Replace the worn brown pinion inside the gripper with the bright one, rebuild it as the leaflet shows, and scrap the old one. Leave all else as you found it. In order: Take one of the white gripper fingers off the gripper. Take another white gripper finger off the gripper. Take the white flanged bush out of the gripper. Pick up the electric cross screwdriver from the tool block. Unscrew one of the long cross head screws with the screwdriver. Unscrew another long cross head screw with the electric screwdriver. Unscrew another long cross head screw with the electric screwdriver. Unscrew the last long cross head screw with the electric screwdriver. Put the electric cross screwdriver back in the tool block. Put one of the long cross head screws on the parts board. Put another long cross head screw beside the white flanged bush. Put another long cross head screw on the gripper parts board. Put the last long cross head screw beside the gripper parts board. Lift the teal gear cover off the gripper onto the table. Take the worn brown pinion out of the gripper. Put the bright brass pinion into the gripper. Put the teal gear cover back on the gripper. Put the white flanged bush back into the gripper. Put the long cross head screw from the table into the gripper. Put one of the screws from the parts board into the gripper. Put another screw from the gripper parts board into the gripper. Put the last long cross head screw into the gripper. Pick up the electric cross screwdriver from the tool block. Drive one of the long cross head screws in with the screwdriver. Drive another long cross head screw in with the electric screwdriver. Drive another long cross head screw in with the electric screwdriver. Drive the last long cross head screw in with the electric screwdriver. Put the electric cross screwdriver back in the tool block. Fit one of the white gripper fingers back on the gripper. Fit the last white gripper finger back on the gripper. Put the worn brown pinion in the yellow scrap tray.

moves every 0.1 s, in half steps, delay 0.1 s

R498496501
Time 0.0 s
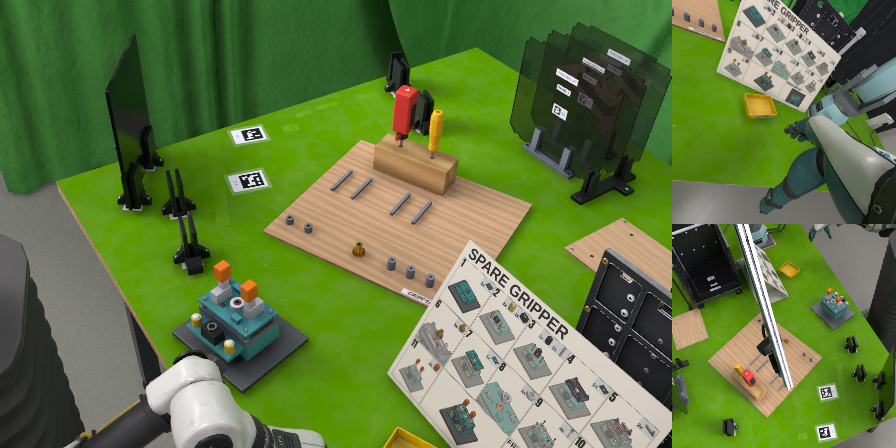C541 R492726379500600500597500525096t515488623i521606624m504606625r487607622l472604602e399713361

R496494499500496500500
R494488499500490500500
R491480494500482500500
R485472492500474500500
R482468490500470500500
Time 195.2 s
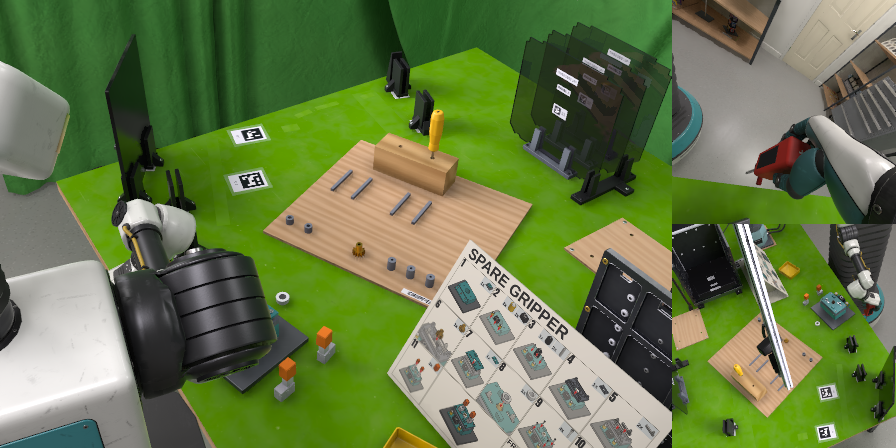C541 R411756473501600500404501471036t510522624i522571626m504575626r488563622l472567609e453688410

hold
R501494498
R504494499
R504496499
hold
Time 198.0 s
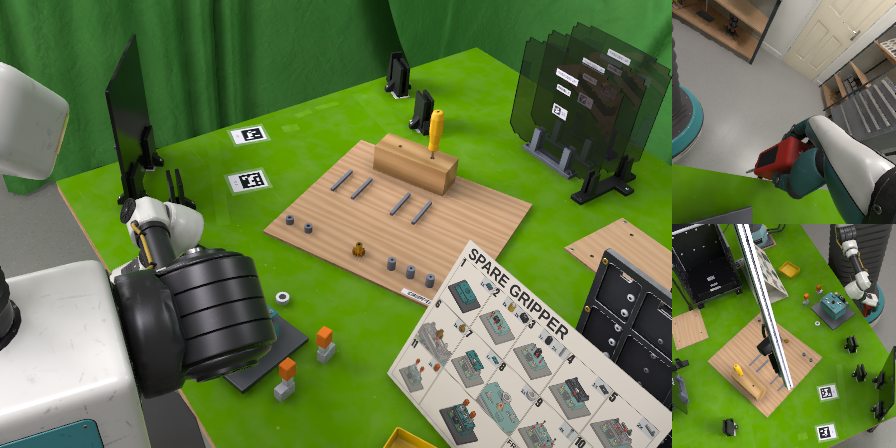C541 R414756475500600500404500471036t511522624i520571626m505574626r488562621l472567609e455687411

R479466485500502500500
R479440485500504500500
R490418495500508500500
R496404499500510500500
R499404498500510500500
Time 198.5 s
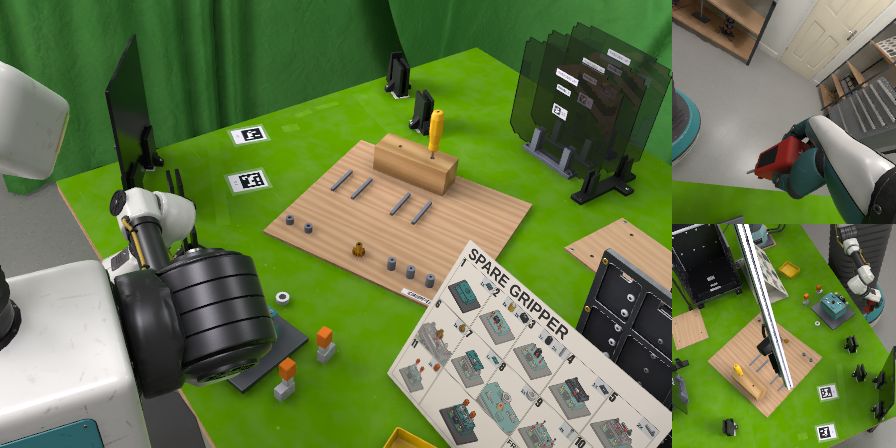C541 R411746473500600500404500474036t511522624i520571626m505574626r488561620l472567609e454690407

R500406494500508500500
R502406493500510500500
R515410495500518500500
R533416498500526500500
R542418506498528499500
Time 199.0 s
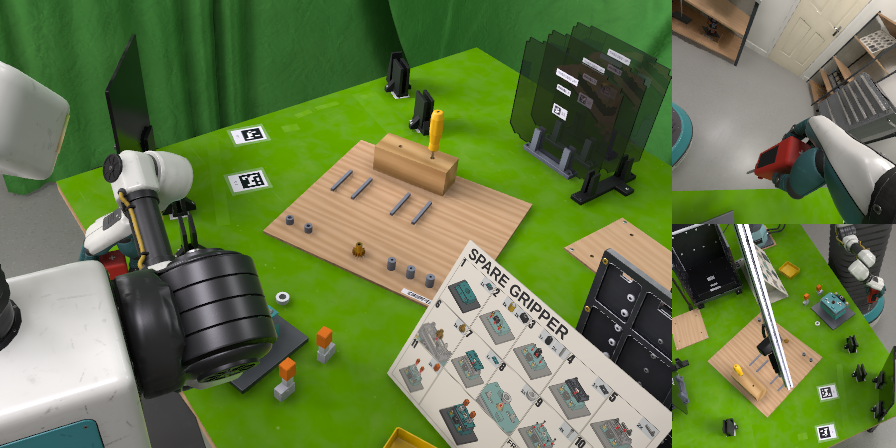C541 R413723473500600501401500484036t510522624i520571626m505574626r488561620l472567609e455692405

R543418512498530499500
R550424512500532500500
R561432515500532500500
R565442516500532500500
R568450519500532500500
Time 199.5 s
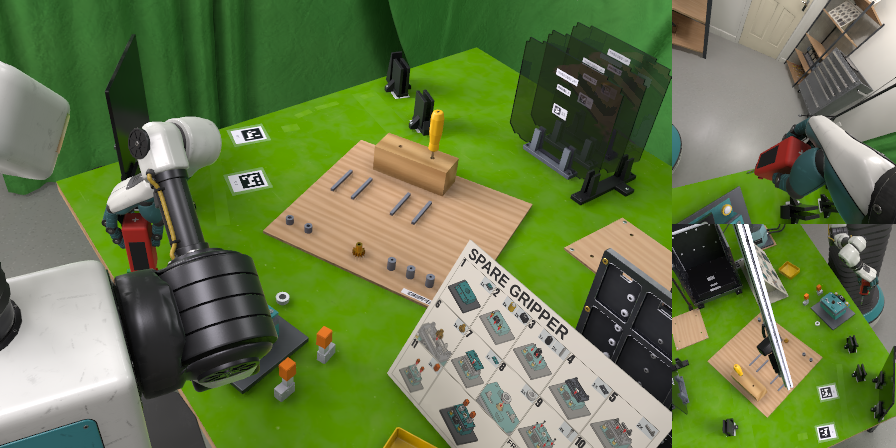C541 R426704476500600500401500511036t511522624i520571626m505574626r488561620l472567609e467692408

R573466522500526500500
R576478525500518500500
R563488521500512500500
R543490512500508500500
R520492504
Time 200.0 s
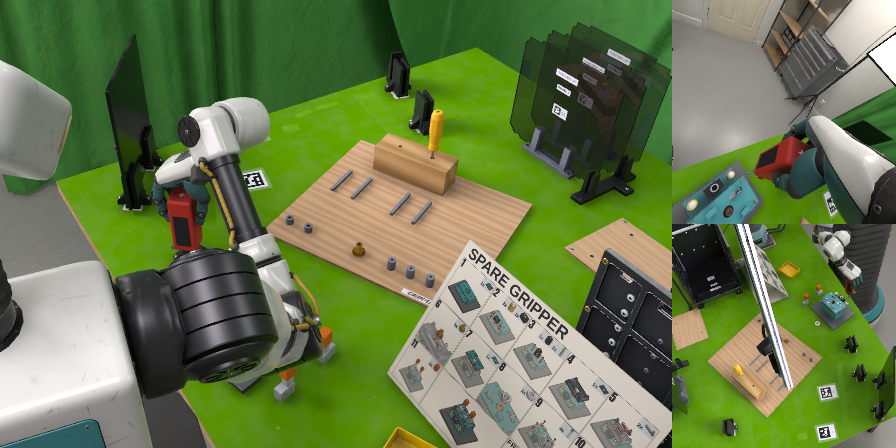C541 R444697482500600500405500531036t510522624i520571626m505574626r488561620l472567609e487688412

hold
hold
hold
hold
R501498496
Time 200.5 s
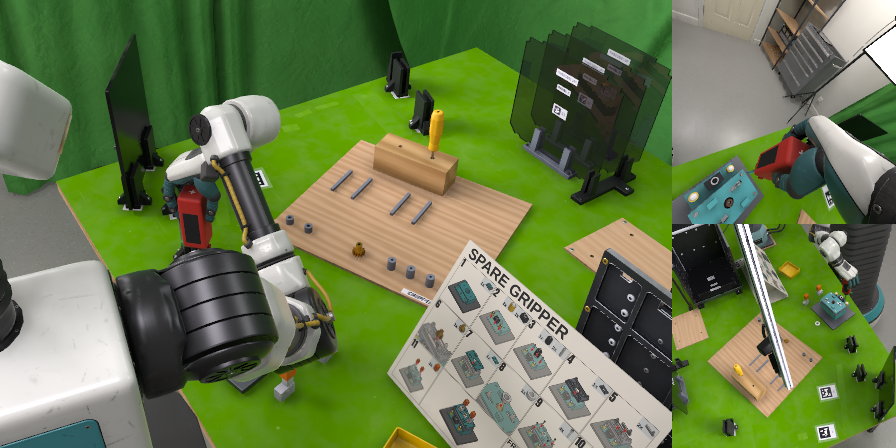C541 R446697483500600500405500532036t511522624i520571626m505574626r488561620l472567609e490687412

R501504496t505539485m499485495r501499500
R501508496
R499510496
R499508496
R499506496r500500501
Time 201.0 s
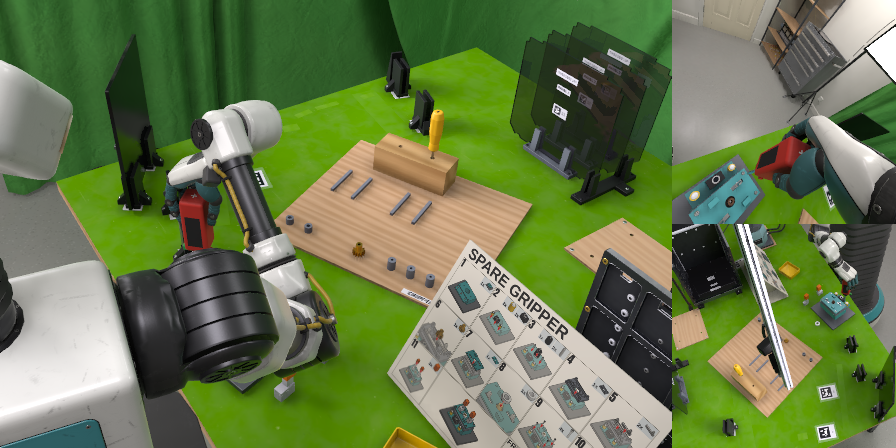C541 R447699483500600500405500533036t510522624i520571626m504574626r488562620l472567609e491688411

hold
hold
Rt505539485r500503501
hold
hold
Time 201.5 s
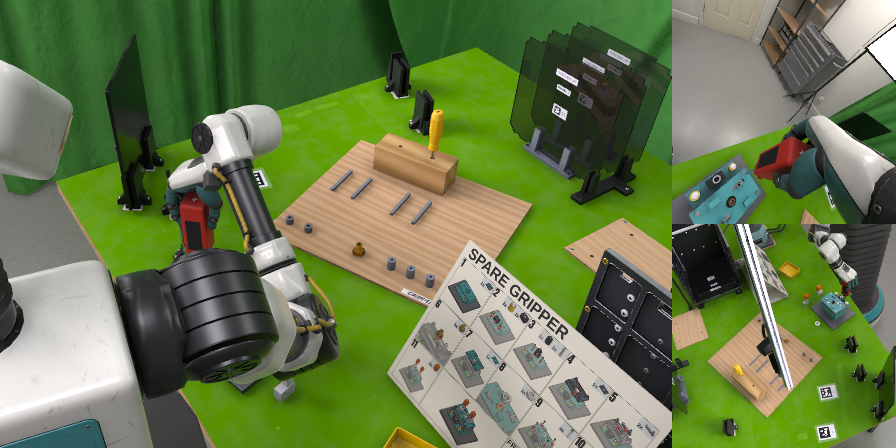C541 R447701483500600500405500532036t510522624i520571626m504574626r488562621l472567609e491689410

R497494497
R496494495r501500500
R496494495
hold
hold
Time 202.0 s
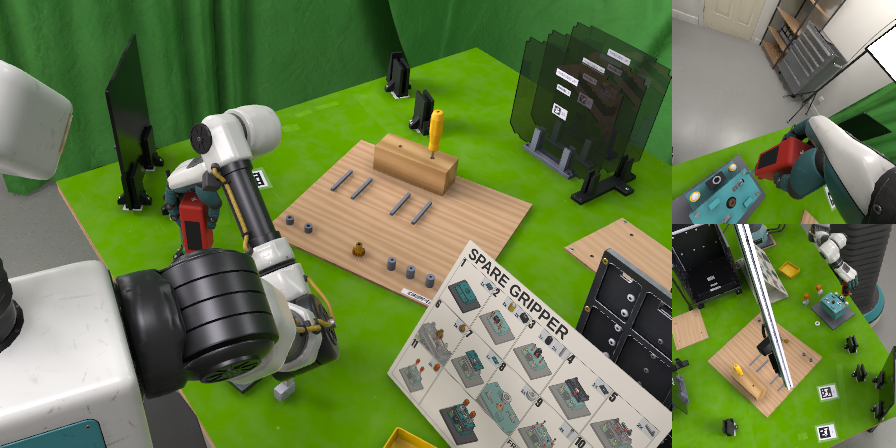C541 R447700482500600500405500532036t509522624i520571626m504575626r488563621l472567609e491689410

hold
R497494497
hold
R497494497
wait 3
Rt508538486
hold
hold
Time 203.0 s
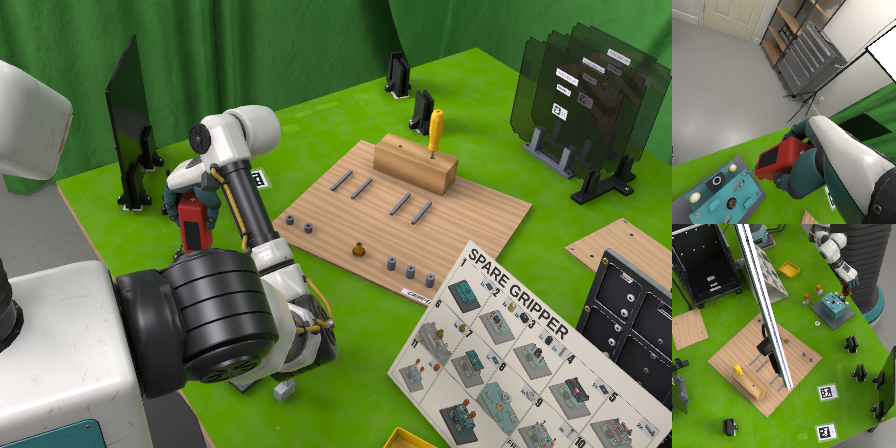C541 R446700482500600500405500532036t509522624i520571626m504575626r488563621l472567609e490689410

hold
hold
R497492497
hold
hold
hold
